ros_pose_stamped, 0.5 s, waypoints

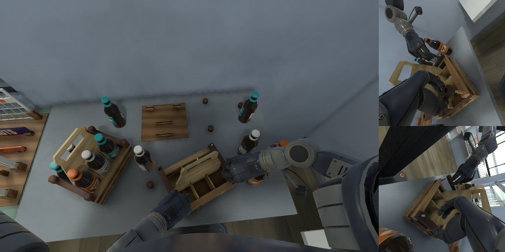R 268 -179 147, 40 11 -91, -36 93 -5, 30, tips 15 24 125, 24 69 125, 6 69 125, -10 40 66, -22 39 60. L 179 26 129, 36 8 -93, -40 92 -8, 15, tips 16 -33 123, 24 -63 125, 6 -63 125, -10 -42 56, -22 -42 51. Base. Head -6 60. Camera 97 -7 773, 49 -5 -87, -10 -99 0
right_pose: {position: {x: 0.2676, y: -0.1787, z: 0.1467}, orientation: {x: -0.186, y: 0.959, z: 0.015, w: 0.212}}
right_gripper: {position: 0.0298}
right_thumb: {thumb_x: 0.0150, thumb_y: 0.0244, thumb_z: 0.1246}
right_index: {index_x: 0.0236, index_y: 0.0693, index_z: 0.1252}
right_middle: {middle_x: 0.0060, middle_y: 0.0691, middle_z: 0.1251}
right_ring: {ring_x: -0.0096, ring_y: 0.0404, ring_z: 0.0664}
right_little: {little_x: -0.0216, little_y: 0.0390, little_z: 0.0599}
left_pose: {position: {x: 0.1788, y: 0.0263, z: 0.1292}, orientation: {x: -0.206, y: 0.960, z: 0.001, w: 0.189}}
left_gripper: {position: 0.0150}
left_thumb: {thumb_x: 0.0159, thumb_y: -0.0332, thumb_z: 0.1235}
left_index: {index_x: 0.0237, index_y: -0.0631, index_z: 0.1252}
left_middle: {middle_x: 0.0062, middle_y: -0.0634, middle_z: 0.1247}
left_ring: {ring_x: -0.0097, ring_y: -0.0424, ring_z: 0.0559}
left_little: {little_x: -0.0218, little_y: -0.0420, little_z: 0.0506}
base: {forward: 0.0000, left: 0.0000, turn_left: 0.000}
head: {pan: -0.100, tilt: 1.050}

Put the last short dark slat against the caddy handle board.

right_pose: {position: {x: 0.2674, y: -0.1787, z: 0.1468}, orientation: {x: -0.186, y: 0.959, z: 0.014, w: 0.212}}
right_gripper: {position: 0.0300}
right_thumb: {thumb_x: 0.0152, thumb_y: 0.0245, thumb_z: 0.1247}
right_index: {index_x: 0.0236, index_y: 0.0688, index_z: 0.1252}
right_middle: {middle_x: 0.0059, middle_y: 0.0691, middle_z: 0.1250}
right_ring: {ring_x: -0.0097, ring_y: 0.0405, ring_z: 0.0656}
right_little: {little_x: -0.0213, little_y: 0.0391, little_z: 0.0595}
left_pose: {position: {x: 0.1785, y: 0.0256, z: 0.1234}, orientation: {x: -0.201, y: 0.957, z: 0.007, w: 0.207}}
left_gripper: {position: 0.0001}
left_thumb: {thumb_x: 0.0167, thumb_y: -0.0475, thumb_z: 0.1189}
left_index: {index_x: 0.0228, index_y: -0.0564, index_z: 0.1234}
left_middle: {middle_x: 0.0058, middle_y: -0.0549, middle_z: 0.1211}
left_ring: {ring_x: -0.0099, ring_y: -0.0426, ring_z: 0.0558}
left_little: {little_x: -0.0215, little_y: -0.0420, little_z: 0.0505}
base: {forward: 0.0001, left: 0.0000, turn_left: 0.000}
head: {pan: -0.102, tilt: 1.049}
